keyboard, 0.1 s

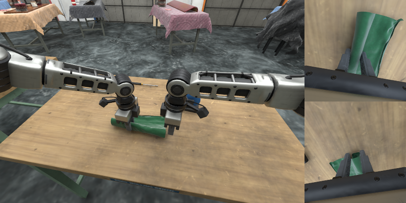R 73 409 291, 0 100 0, -25 0 -97, 24. L -94 454 340, 0 100 0, 25 0 97, 25. Base. Camera 1327, 0 68 73, 100 0 0

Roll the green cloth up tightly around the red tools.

L> d1 f1 z3
